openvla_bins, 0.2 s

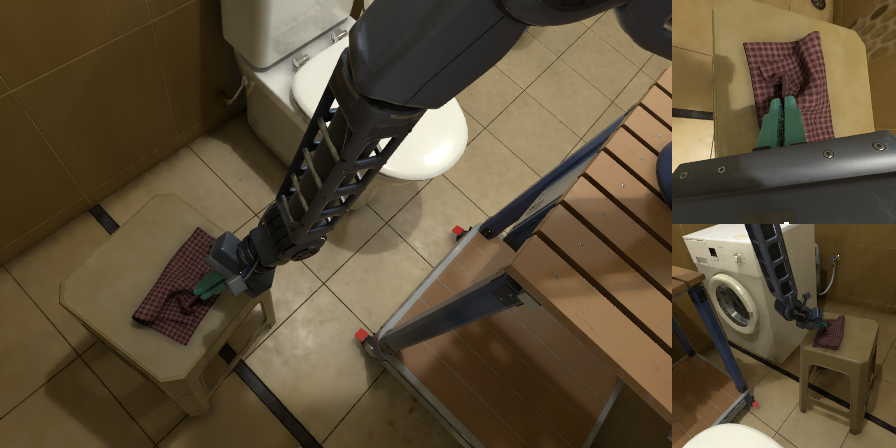R -232 116 778, -76 48 43, -65 -61 -45, 4. Camera 1330, 20 -39 -90

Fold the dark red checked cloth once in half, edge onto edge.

128 128 130 128 128 128 9
